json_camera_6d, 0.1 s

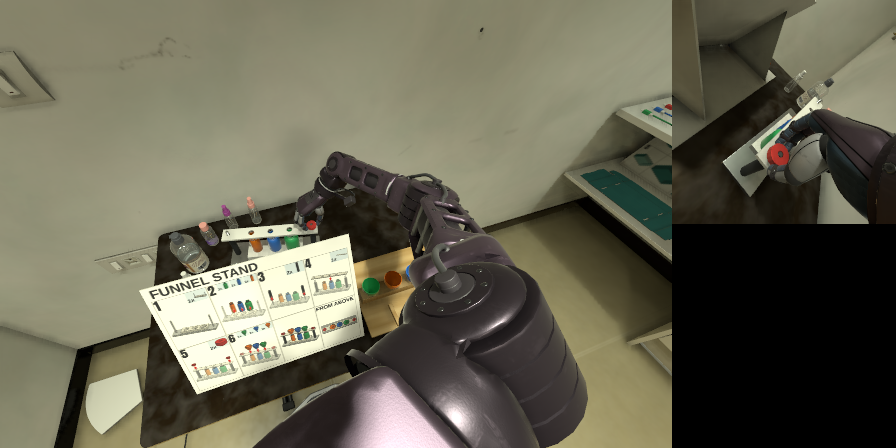R -72 0 772, 0 61 79, -94 27 -20, 24, tips 12 21 105, 20 58 106, 5 57 106, -8 33 56, -18 33 50. Base. Head -42 52. Camera 740, 0 -61 -79
{"arm": {"position": [-0.072, 0.000, 0.772], "rotation": [0.339, 0.746, -0.574, -0.941, 0.270, -0.205], "gripper": 0.024, "thumb": [0.012, 0.021, 0.105], "index": [0.020, 0.058, 0.106], "middle": [0.005, 0.057, 0.106], "ring": [-0.008, 0.033, 0.056], "little": [-0.018, 0.033, 0.050]}, "base": [0.000, 0.000, 0.000], "head": [-0.741, 0.914]}

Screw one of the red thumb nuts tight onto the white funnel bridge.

{"arm": {"position": [-0.072, 0.001, 0.772], "rotation": [0.416, 0.719, -0.556, -0.909, 0.333, -0.250], "gripper": 0.008, "thumb": [0.012, 0.022, 0.104], "index": [0.020, 0.055, 0.105], "middle": [0.005, 0.054, 0.105], "ring": [-0.008, 0.033, 0.056], "little": [-0.018, 0.033, 0.050]}, "base": [0.000, 0.000, 0.000], "head": [-0.740, 0.914]}
